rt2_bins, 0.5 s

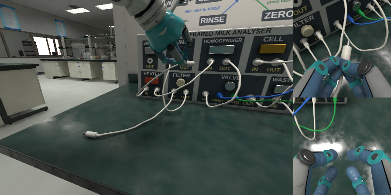R 449 -368 226, 57 0 -82, -57 -71 -40, 22, tips 0 -18 123, 18 0 123, 0 18 123, -18 0 123. L 515 50 184, 65 -44 -62, -4 -84 54, 0, tips 0 2 121, 6 0 124, 0 -7 121, -10 0 121. Base. Head 19 19. Camera 166 30 194, 89 31 -33, 33 -95 0

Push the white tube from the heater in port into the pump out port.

0 128 128 128 128 128 128 209 128 128 128 128 128 128 128 128 128 128 128 128 153 128 135 125 123 191 255 128 128 128 128 128 128 128 128 128 128 128 128 128 128 128 128 128
